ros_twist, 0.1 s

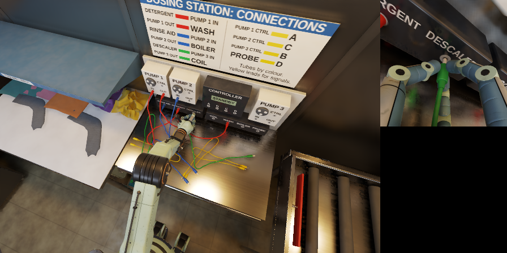R 741 91 968, 95 -1 -31, 3 -99 12, 11, tips 0 -13 146, 11 6 145, -13 8 146. Base. Camera 199 -141 1909, 44 20 -88, 38 -93 -2

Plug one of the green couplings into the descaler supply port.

twist: {linear: {x: 0.008, y: 0.005, z: -0.001}, angular: {x: 0.00, y: 0.00, z: 0.00}}
gripper: {position: 0.000}
thumb: {thumb_x: 0.000, thumb_y: 0.000, thumb_z: 0.000}
index: {index_x: 0.000, index_y: 0.000, index_z: 0.000}
middle: {middle_x: 0.000, middle_y: 0.000, middle_z: 0.000}
cmd_vel: {linear: {x: 0.000, y: 0.000}, angular: {z: 0.00}}
